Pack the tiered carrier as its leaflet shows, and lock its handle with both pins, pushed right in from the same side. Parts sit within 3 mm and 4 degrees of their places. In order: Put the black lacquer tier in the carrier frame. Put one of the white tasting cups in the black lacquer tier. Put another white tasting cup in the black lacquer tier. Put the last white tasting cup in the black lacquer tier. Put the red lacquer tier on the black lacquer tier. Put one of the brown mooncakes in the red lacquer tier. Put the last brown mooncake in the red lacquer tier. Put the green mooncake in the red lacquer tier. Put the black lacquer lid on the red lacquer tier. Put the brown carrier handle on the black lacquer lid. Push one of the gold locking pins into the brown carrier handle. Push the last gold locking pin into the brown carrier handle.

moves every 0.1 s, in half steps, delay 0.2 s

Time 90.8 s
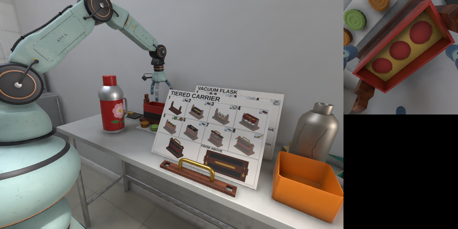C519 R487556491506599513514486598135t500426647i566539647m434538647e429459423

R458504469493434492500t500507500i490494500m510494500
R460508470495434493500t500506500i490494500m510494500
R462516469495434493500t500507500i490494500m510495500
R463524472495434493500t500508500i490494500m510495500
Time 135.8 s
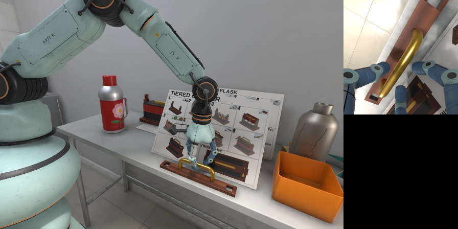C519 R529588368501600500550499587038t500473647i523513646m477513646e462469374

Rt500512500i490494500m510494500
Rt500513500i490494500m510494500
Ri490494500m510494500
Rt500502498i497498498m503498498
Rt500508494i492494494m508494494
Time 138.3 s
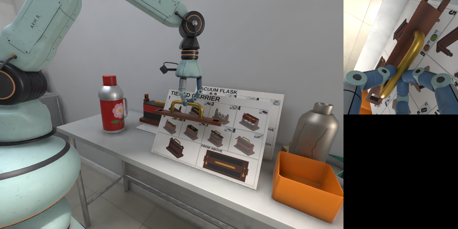C519 R520539398501600500550499587008t500484647i506507642m494507642e438448385

R475408583
R472414588
R470424596
R470442605
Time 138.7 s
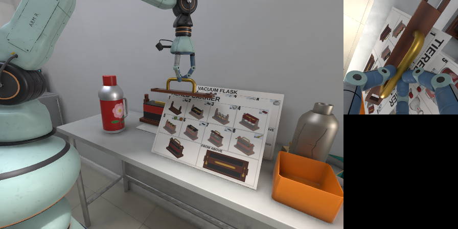C519 R514519416501600500550499587008t500484647i506507642m494507642e431444390

R467462613
R466486614
R464506618503500499500
R465524616
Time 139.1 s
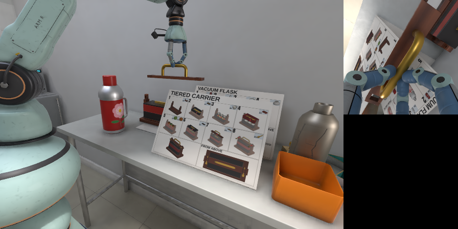C519 R507508439501600500549500587008t500484647i506507642m494507642e429445397

R465538613
R467544613
R468546611
R466548612
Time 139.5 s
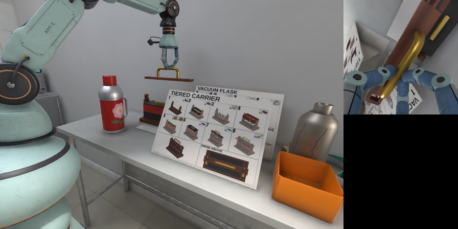C519 R499514464501600500550499587008t500484647i506507642m494507642e429450408

R467550606
R471560594
R478572575
R488570541
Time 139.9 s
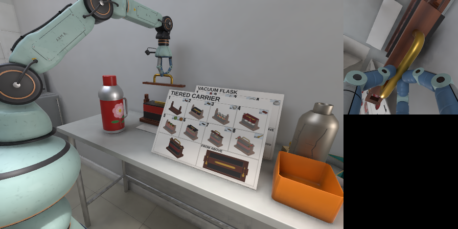C519 R492525487501600500550499587008t500484647i506507642m494507642e431460422

R496558514
R500532500
hold
hold
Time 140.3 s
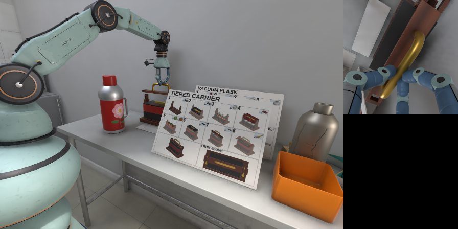C519 R489539495501600501550499587008t500484647i506508642m494507642e432467429

R500498500
hold
R500502500502500501500
R501506498
R501508498503500499500
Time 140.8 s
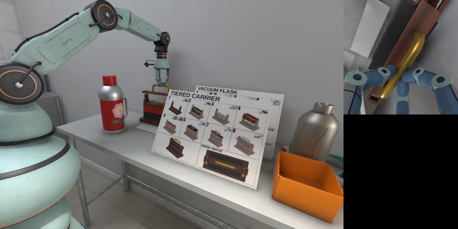C519 R489540495501600501550499587008t500484647i506508642m494507642e432466429

R500508500503500499500
R500508500
R500510500
R500512500
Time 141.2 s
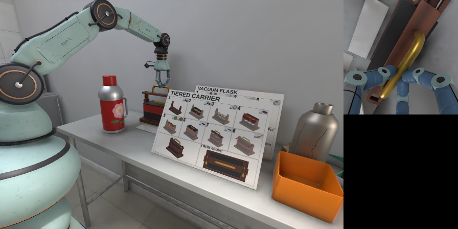C519 R489542495501600503550497587008t500484647i506508642m494507642e432466428

R500510500
R500510500
R500510500
R500510500
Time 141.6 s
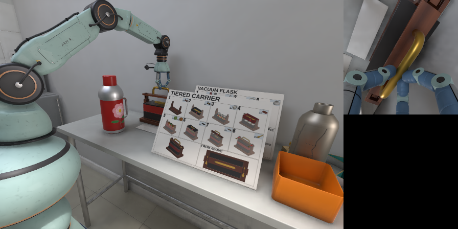C519 R489544495501600503550497587008t500484647i506508642m494507642e433466428

R500510500
R498510499
R498510499
R500510500
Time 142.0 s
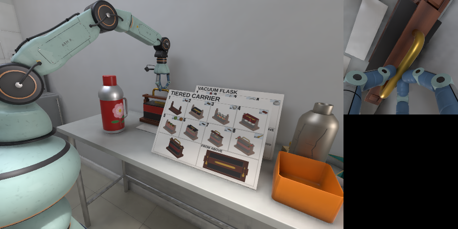C519 R489547495501600503550497587008t500484647i506508642m494507642e433467429

R500510500
R500510500
R500510500
R501510498
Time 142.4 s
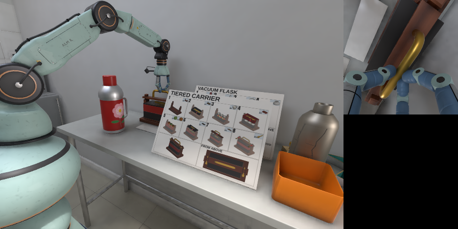C519 R489549495501600503550497587008t500484647i506508642m494507642e433467429

R501510498
hold
R500498500
hold
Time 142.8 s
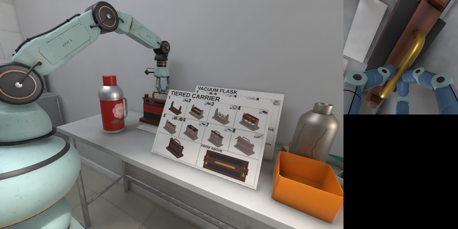C519 R489551495501600503550497587008t500484647i506508642m494507642e433468429

hold
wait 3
E504500
E524501
E554503
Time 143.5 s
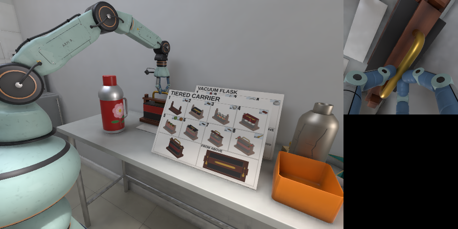C519 R489551495501600503550497587008t500484647i506508642m494508642e433468429

E584504
E598505
E593504
E566503
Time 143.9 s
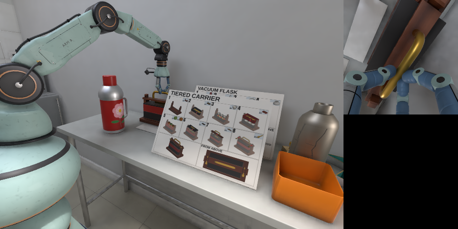C519 R489551495501600503550497587008t500484647i506508642m494508642e433468429

hold
hold
hold
hold
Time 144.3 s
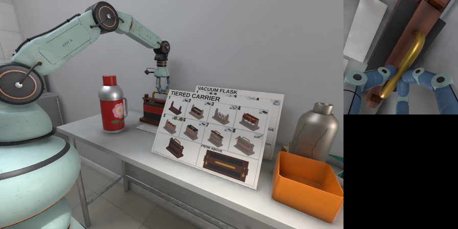C519 R489551495501600503550497587008t500484647i506508642m494508642e433468429

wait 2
R500500500i492492494m508492494
Rt500511494i496494496m505494496
Rt500501498i506500501m494500501
Rt500491500i516505504m485505504
Rt500488500i518507504m482507504
Rt500488501i518507504m482507504
Rt500494501i509504502m491504502
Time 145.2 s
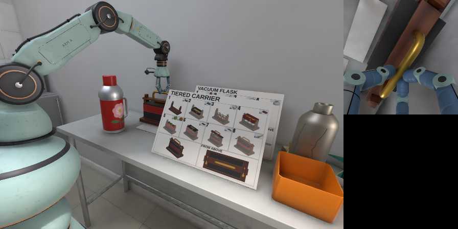C519 R489551495501600503550497587014t500482646i510509643m490509643e433468429

Rt500499500i503501501m497501501
hold
Ri499499500m501499500
Rt500498500i501501500m499501500
R500486500t500488500i510506500m490506500
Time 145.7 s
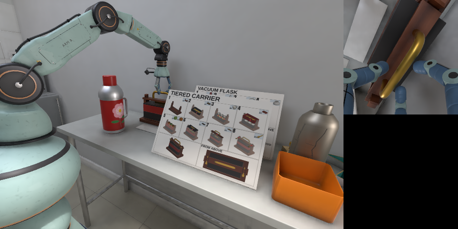C519 R489551495501600503550497587042t500472647i525515647m475514647e433468429

R500466500
R500444493
R503426485t500497500
R505414476498500501500
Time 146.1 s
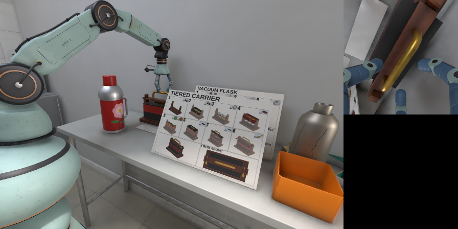C519 R489546495501600503550497587060t500461647i533519647m467519647e433467429

R505410472497500502500
R506416474497500502500
R506432478496500500500
R504458486
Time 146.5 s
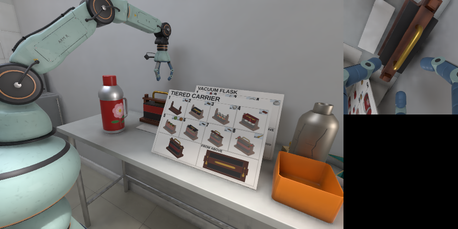C519 R490527490500600502549498587065t500460647i535520647m465520647e432462425

R501484495498500501500
hold
hold
hold
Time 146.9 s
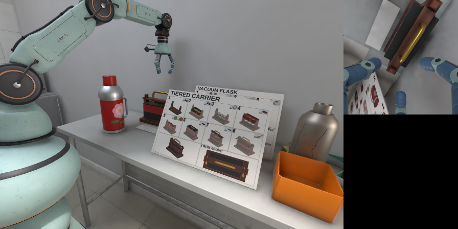C519 R491520487500600500549500587065t500460647i535520647m465520647e432461423

hold
B499498500
B499495500
B498492500
B497490500
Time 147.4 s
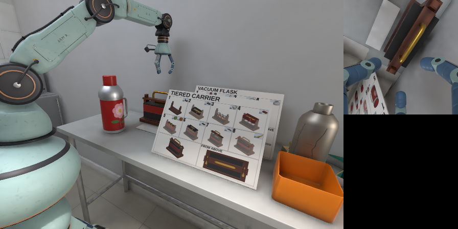C519 R492520487500600500549500587065t500460647i535520647m465520647e433461423

B497488500
B496487500
B496484500
B495482500
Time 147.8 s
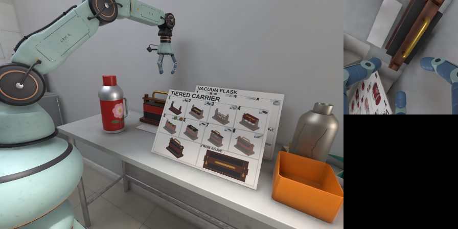C519 R495520485500600500549500587065t500460647i535520647m465520647e436461421

B495480500
B494478500
B493477500
B493474500
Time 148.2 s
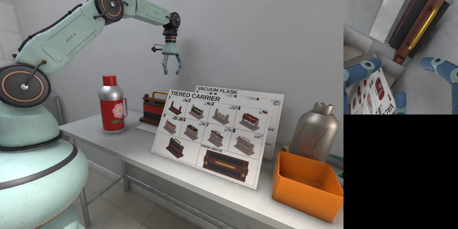C519 R503520480500600500549500587065t500460647i535520647m465520647e442461417

B493472500
B492471500
B491470499
B491468499
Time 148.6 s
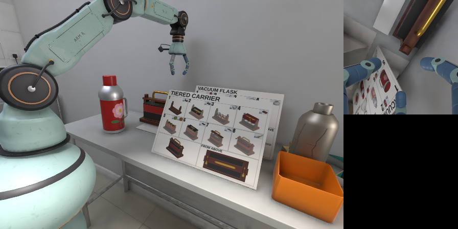C519 R513520475500600500549500587065t500460647i535520647m465520647e452461411

R499500498 B491467500
B491466500
B490464500
B490463500
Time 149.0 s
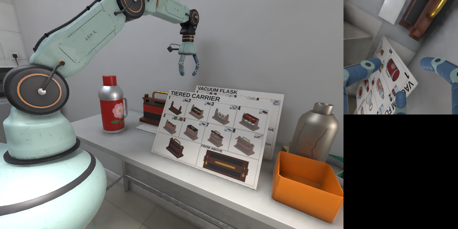C519 R525520467500600500549500587065t500460647i535520647m465520647e464461404

B490463500
B489461500
B489461500
B489460500
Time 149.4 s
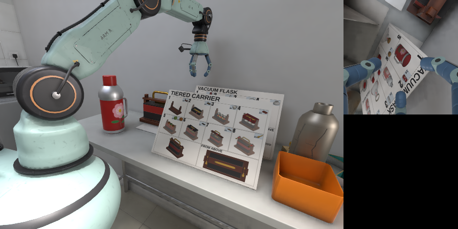C519 R539520458500600500550500587065t500460647i535520647m465520647e478461395

B489459500
B489460499
B489460499
B489459500
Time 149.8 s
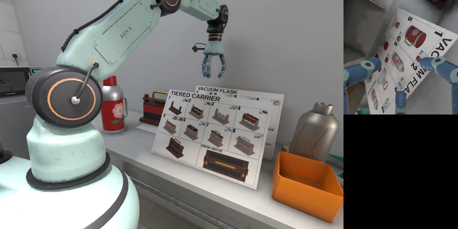C519 R557520448500600500550500587065t500460647i535520647m465520647e498461384

B489460500
B489459500
B489460500
B489461500
